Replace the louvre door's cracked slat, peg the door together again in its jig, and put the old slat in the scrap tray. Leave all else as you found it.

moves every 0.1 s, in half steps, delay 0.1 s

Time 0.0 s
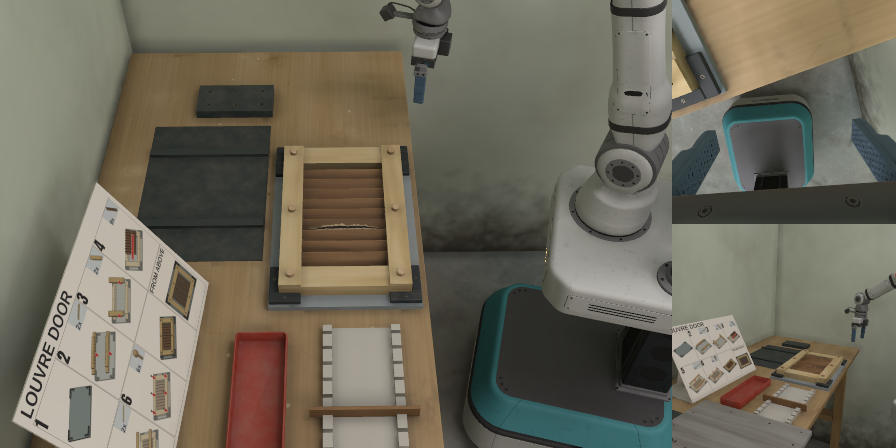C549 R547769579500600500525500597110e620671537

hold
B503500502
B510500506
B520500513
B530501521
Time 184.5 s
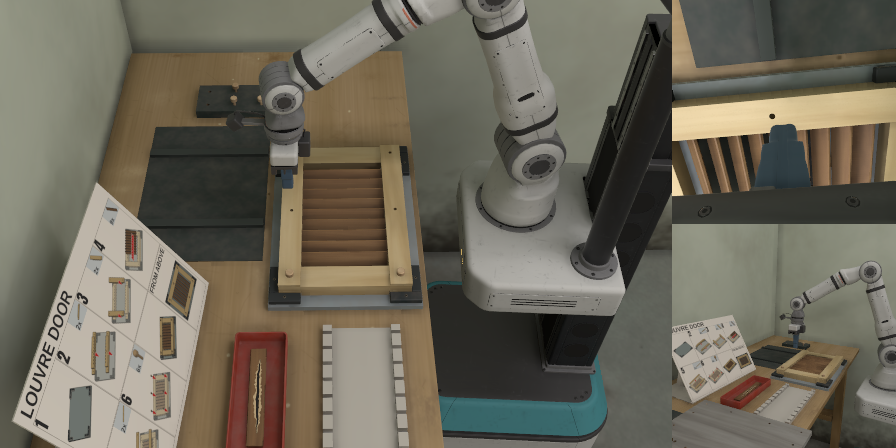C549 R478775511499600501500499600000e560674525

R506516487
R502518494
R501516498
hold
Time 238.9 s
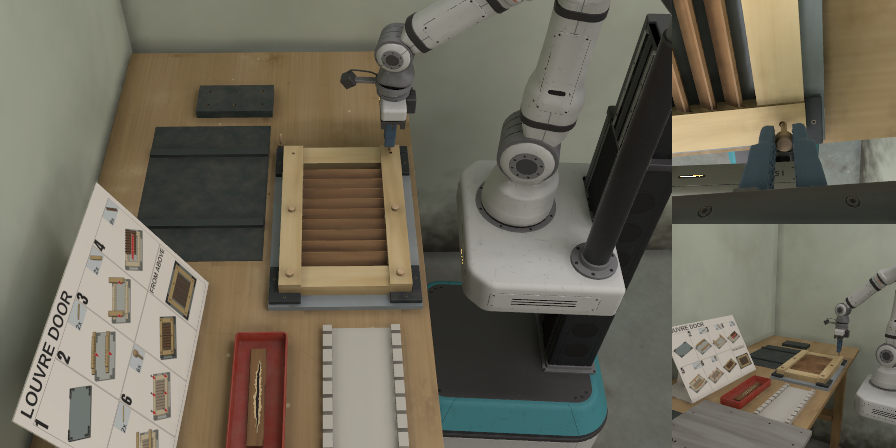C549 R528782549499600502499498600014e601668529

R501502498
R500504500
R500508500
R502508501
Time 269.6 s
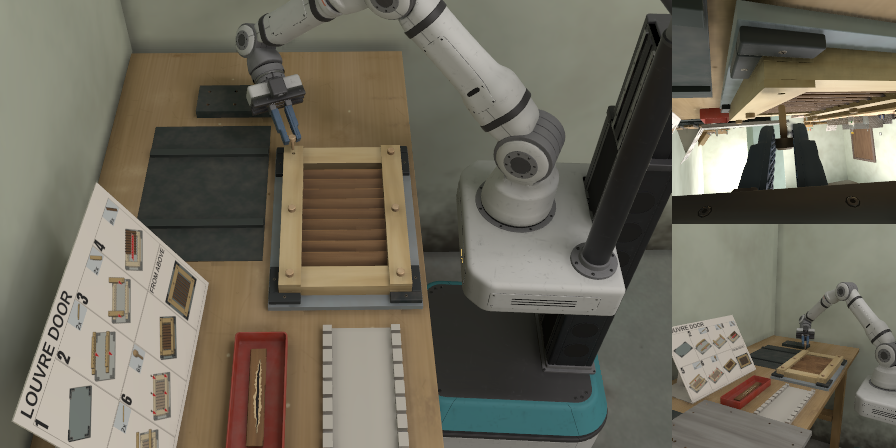C549 R479780548534545417592500538014e527700563

R500502500
R501506498
R501508498
R502506499
R502504501
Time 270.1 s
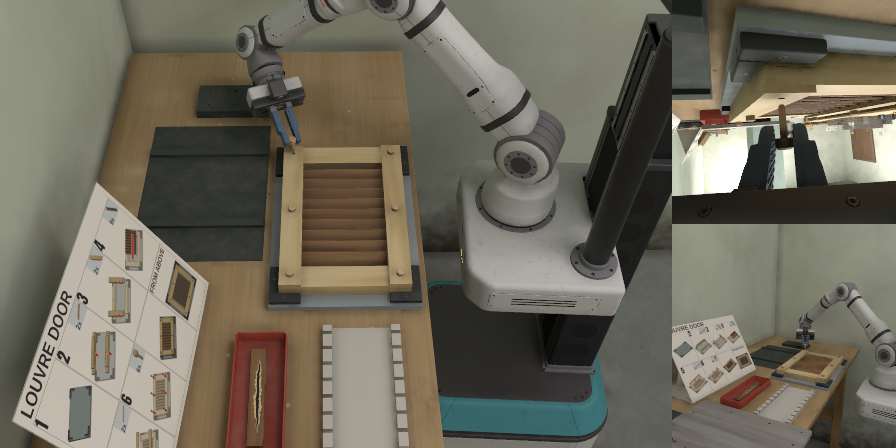C549 R479781547534545417592500538014e527701563

hold
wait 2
R501500498
R501502498
R501504498
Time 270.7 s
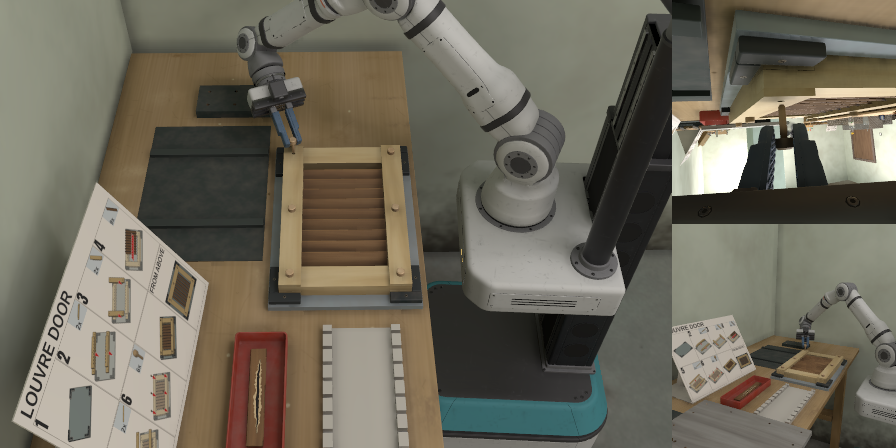C549 R479782547534545417592500538014e527701563

R501504498
R501504498
R500504500
R502504501
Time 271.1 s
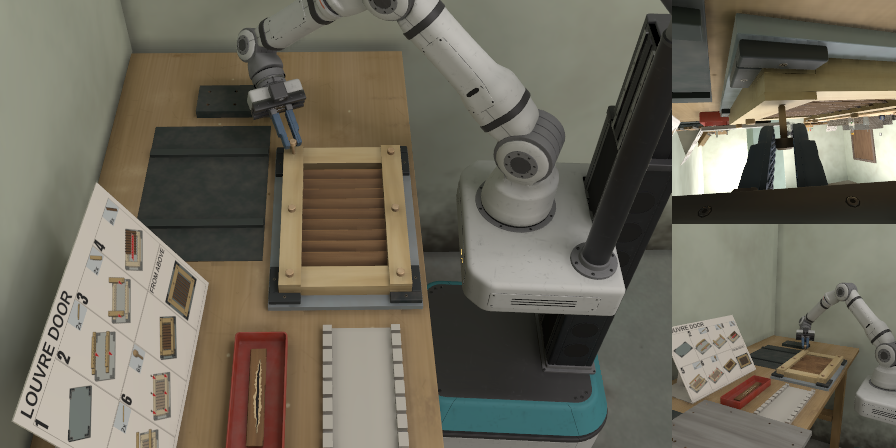C549 R479783547534545417592500538014e527701563

hold
hold
hold
R500502500500500500496
R500504500500500500505
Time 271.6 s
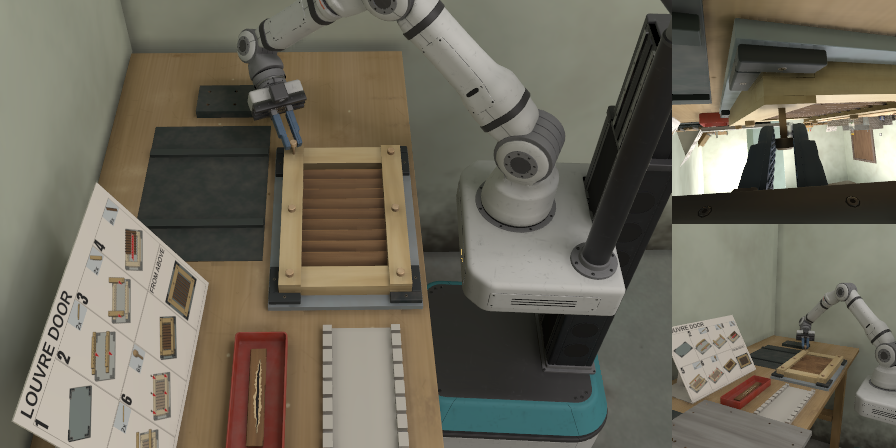C549 R480783547534545417592500538014e526701563

R500506500
R501506498
R501508498
R501508498
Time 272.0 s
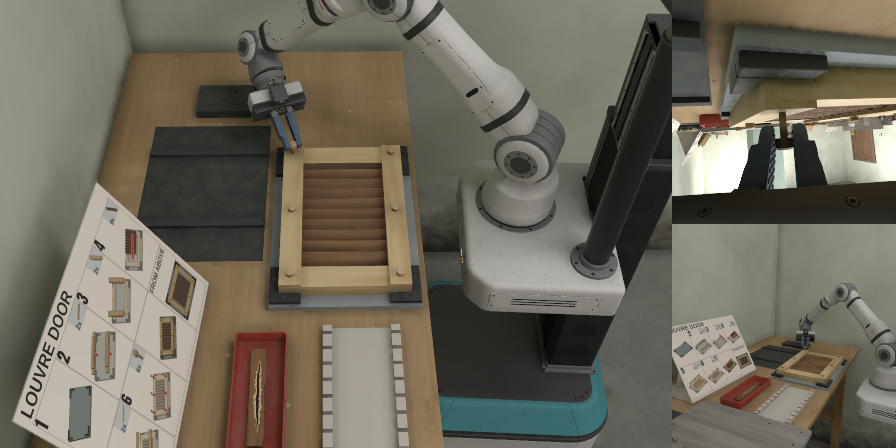C549 R480784547534545417592500538014e526702564

R500508500
R500508500
R498508499
R498508499
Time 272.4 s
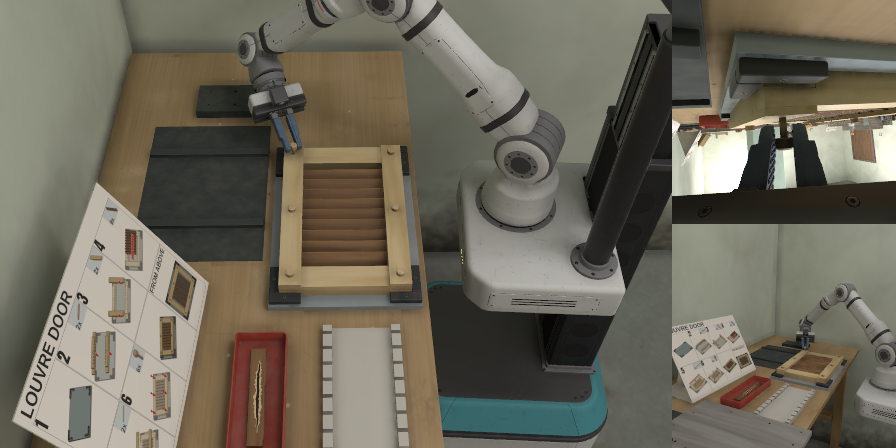C549 R480785547534545417592500538014e526702564

hold
hold
hold
R498502499500500500515
R500502500500500500513
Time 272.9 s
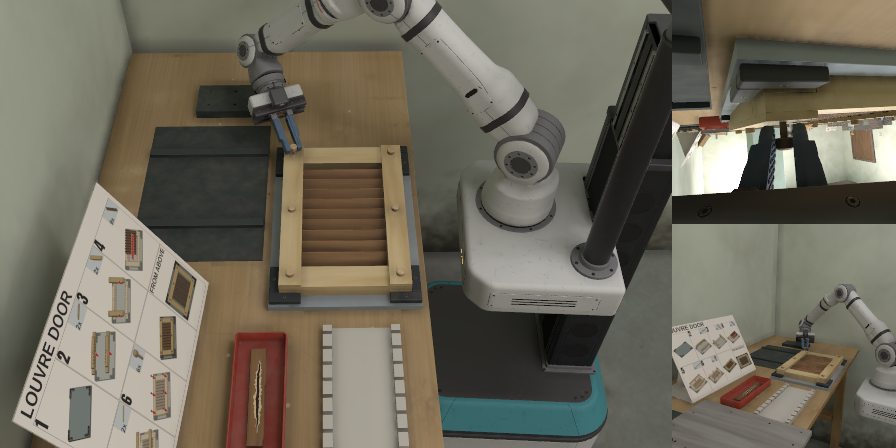C549 R480786547534545417592500538014e525703564

hold
hold
hold
R500500500
R500498500502500501500
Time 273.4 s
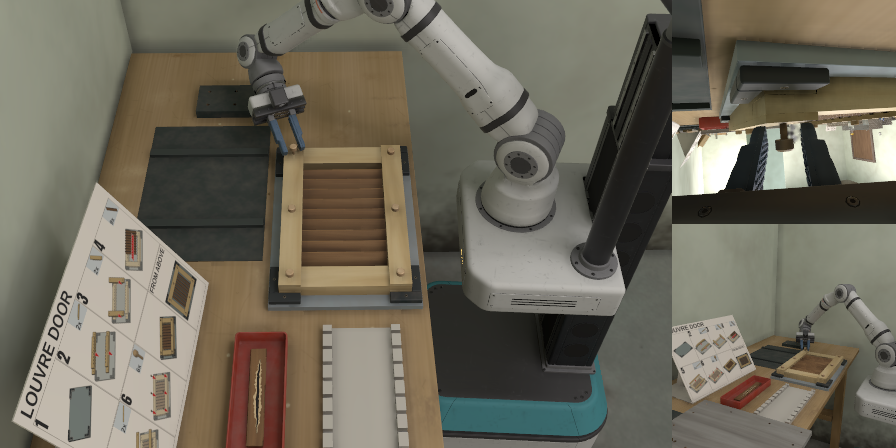C549 R480786547534545417592500538027e525703564

R500496500503500503500
R500490500507500504500
R500486500509500505500
R501482498513500504500
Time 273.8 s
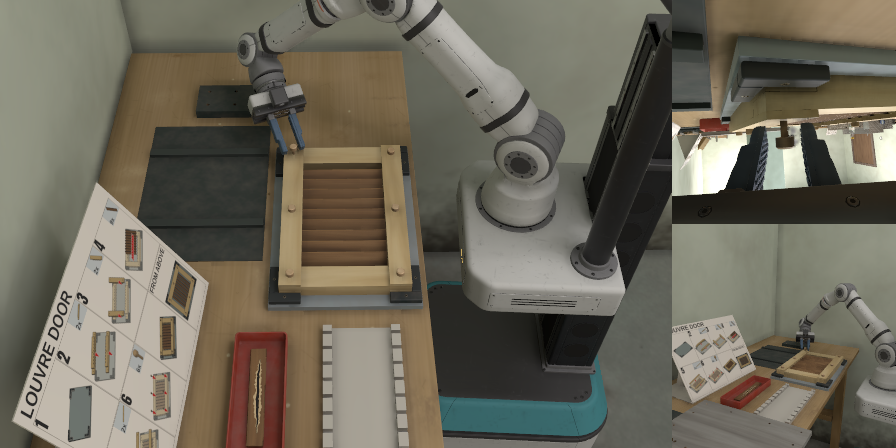C549 R479786547533547418592501538027e526701563

R502484501515500506500
R500488500517500507500
R500492500521500508500
R500494500524500509500
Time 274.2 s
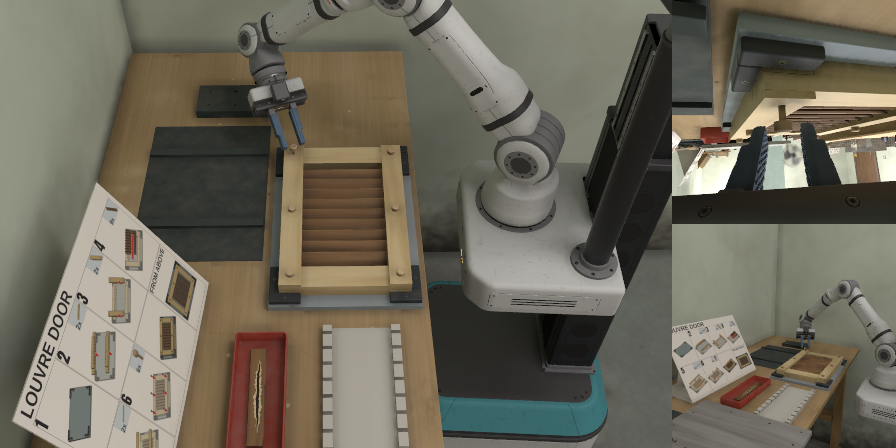C549 R480783547531556423592500538027e530696560

R499494502528500512500
R499492504530500512500
R497492503532500513500
R497492503534500514500
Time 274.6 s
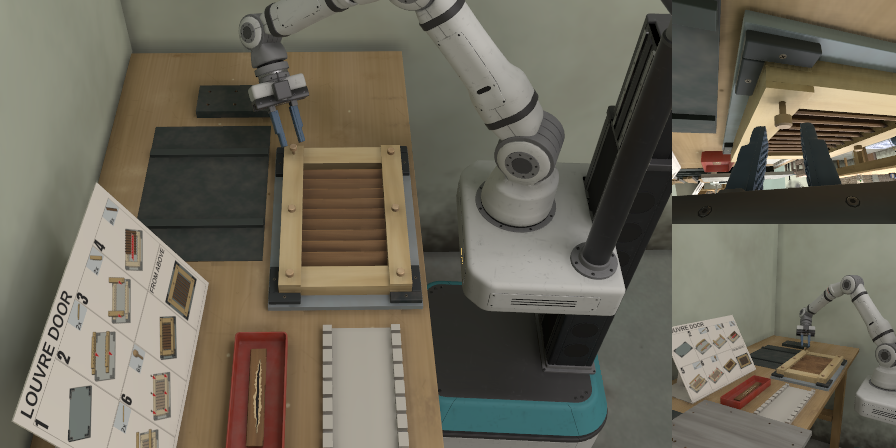C549 R479782547527571435592500538027e536690555

R499492504534500514500
R501494502534500514500
R501496502534500514500
R500498500534500514500
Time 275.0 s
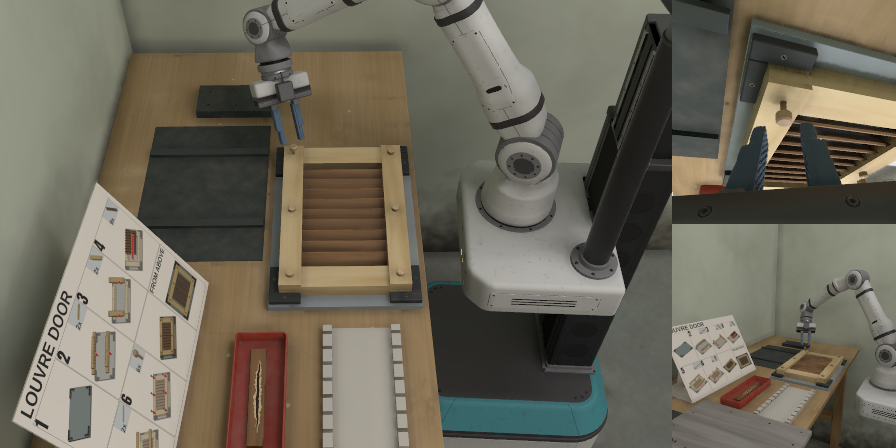C549 R479780548519586453592500538027e543683549

R498500499534500514500
R500502500532500513500
R499500502532500513500
R499500502530500512500
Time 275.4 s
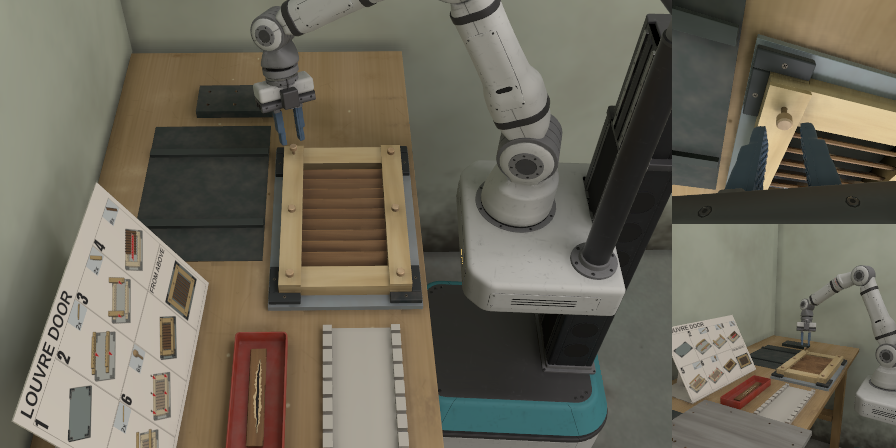C549 R479780548511596474592500538027e551678542

R500500500526500511500
R500500500523500508500
R498498499519500507500
R500502500515500506500
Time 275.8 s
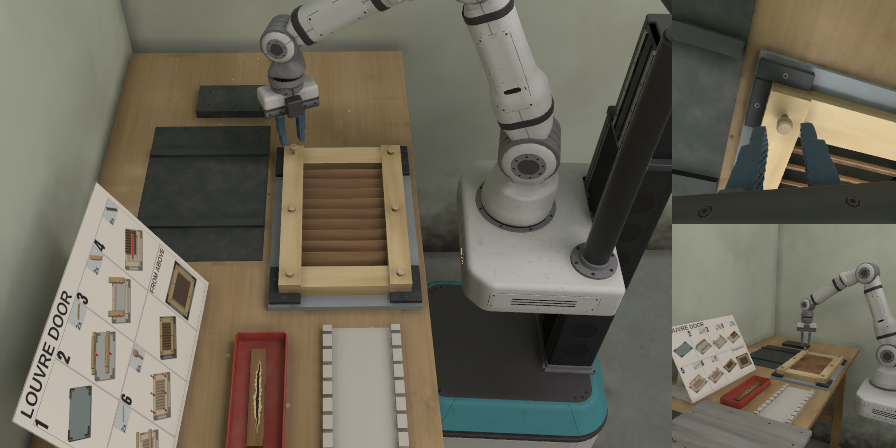C549 R479781548503600493592500538027e556675538

R502506501509500505500
R502510501506500502500
R500514500
R500518500
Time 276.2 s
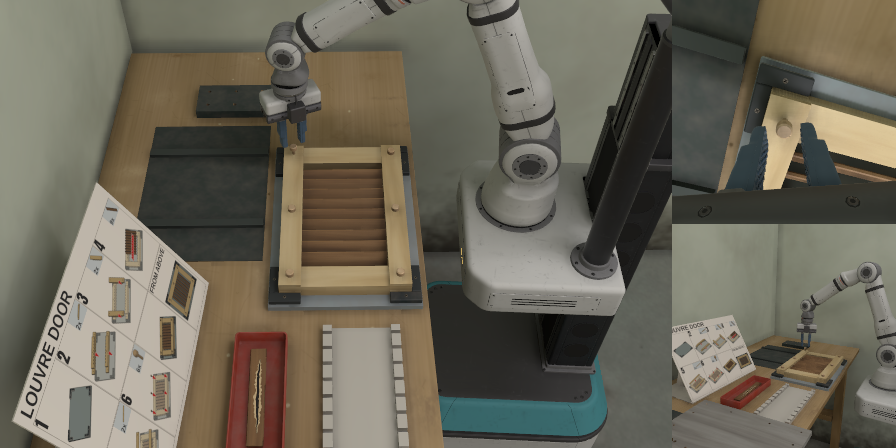C549 R479782548500600500592500538027e557674536

R500518500
R500512500
hold
hold
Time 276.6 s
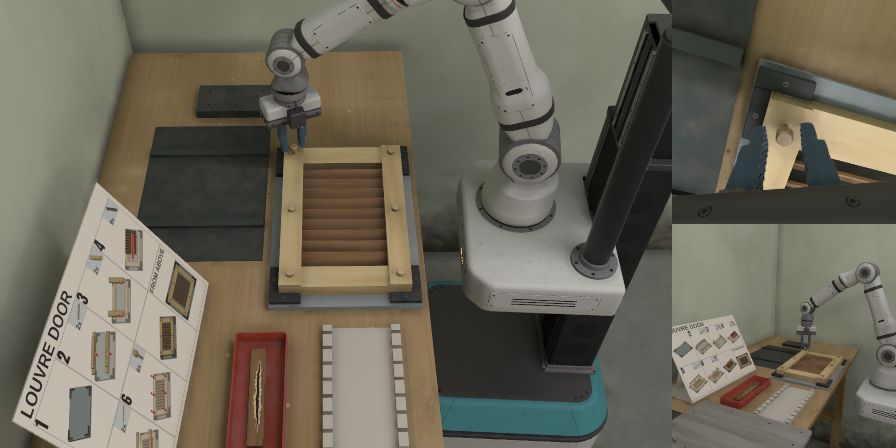C549 R479785548500600501592500538027e556675536

hold
R502500501500500500473
hold
R502500501
hold
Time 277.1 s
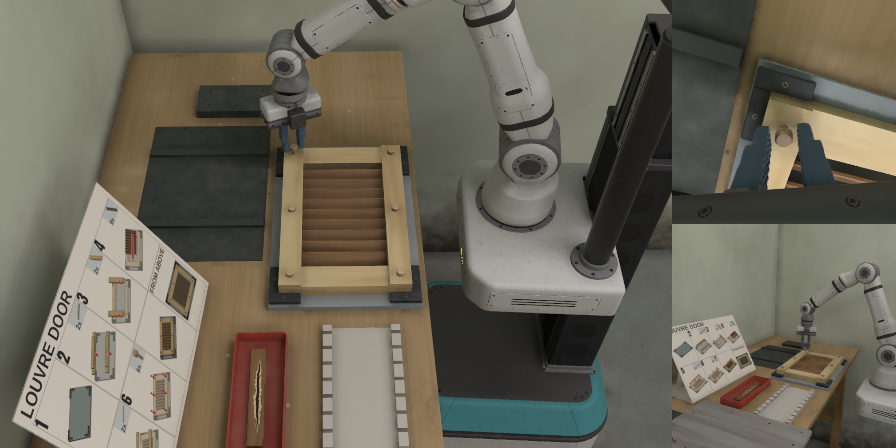C549 R479785548500600501592500538017e556675536

hold
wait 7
R502504501
R502506501
R502510501
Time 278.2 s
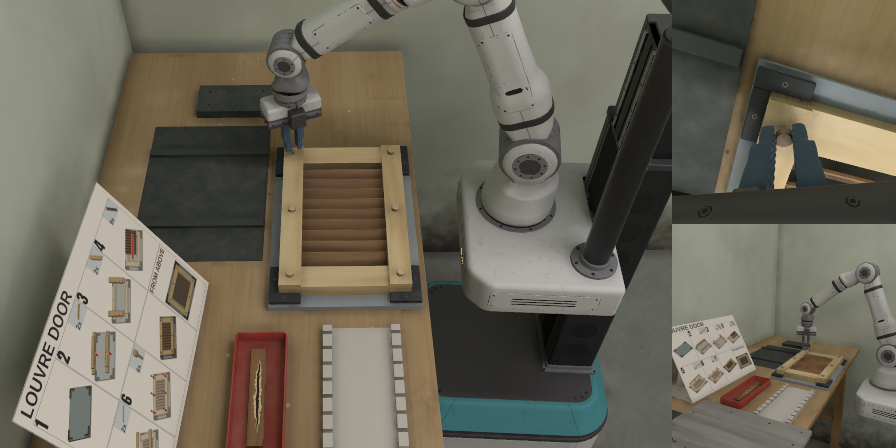C549 R479785548500600501592500538014e556675536

R502512501
R502514501
R502516499
R502520499
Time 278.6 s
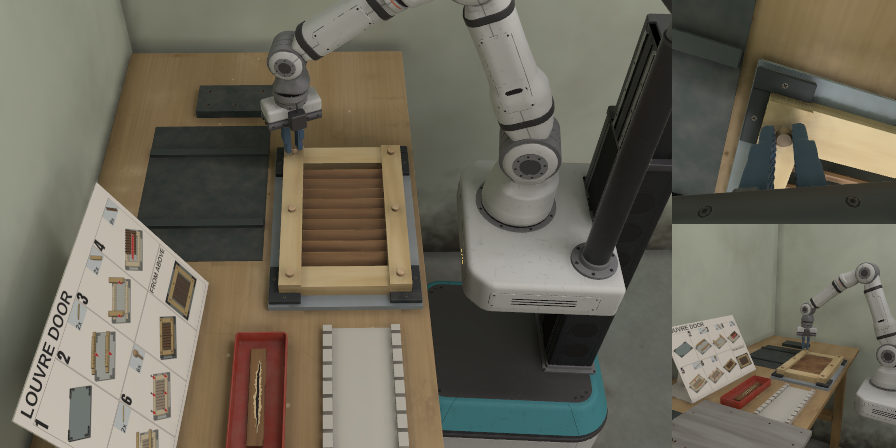C549 R479786548499600501592500538014e555675537

R502522499
R502520499
R502518499
R502518499
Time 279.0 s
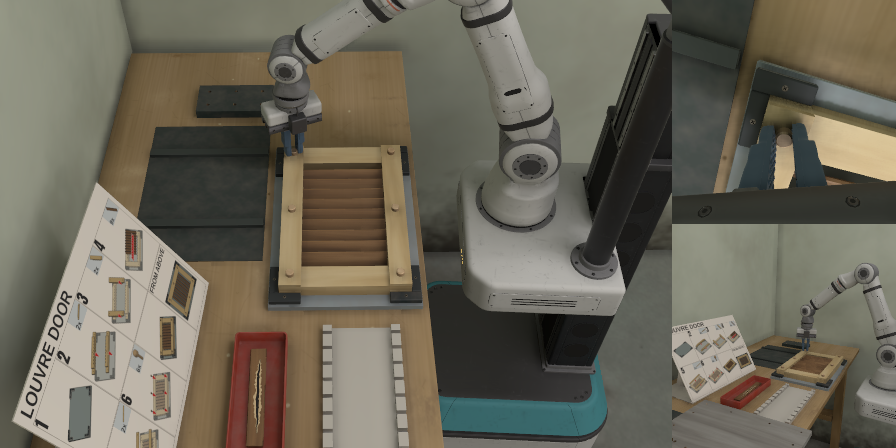C549 R479788548499600501592500538014e554676537

R502522499
hold
hold
hold
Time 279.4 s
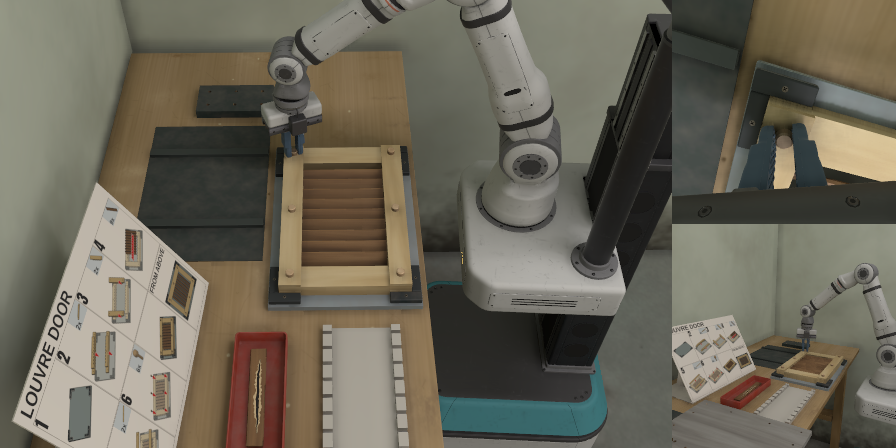C549 R479789548499600501592500538014e554676537

R501512498
R501508498
R501502498
R502498499
R502496499
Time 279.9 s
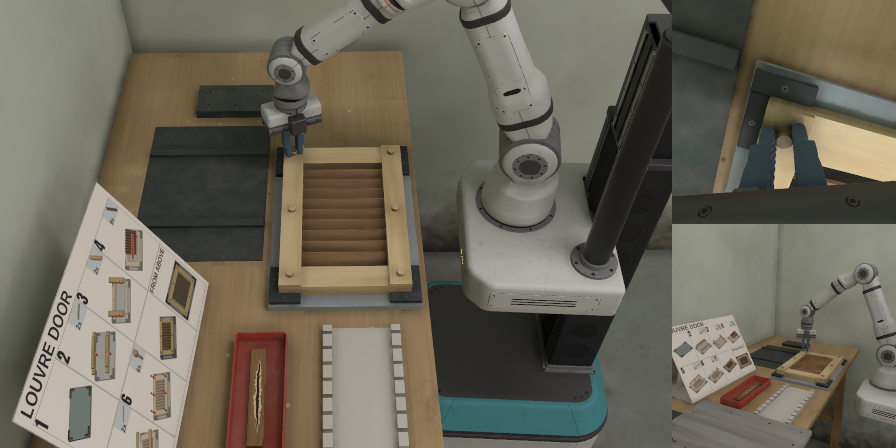C549 R479789548500600501592500538014e554676537

R502494499
hold
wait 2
R501496498498500499514
R501496498498500499513
